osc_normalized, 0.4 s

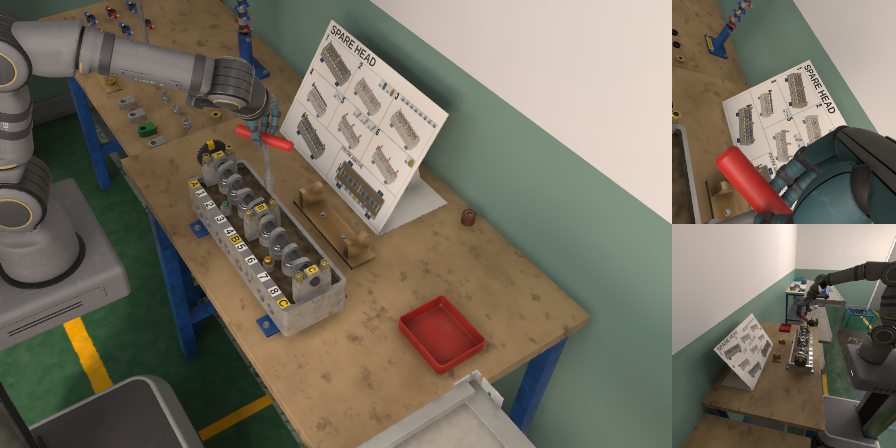R 469 -88 312, 3 2 -100, 81 58 4, 14, tips 13 25 104, 17 52 105, 3 51 105. Base. Camera 29 -981 1101, 39 58 -72, 84 -54 2

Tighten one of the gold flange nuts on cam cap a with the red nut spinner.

[-0.171, 0.317, 0.075, 0.145, -0.145, 0.362, 0.99, 0.000, 0.000, 0.000, 0.000, 0.000, 0.000, 0.000, 0.000, 0.000, 0.000, 0.000, 0.000]
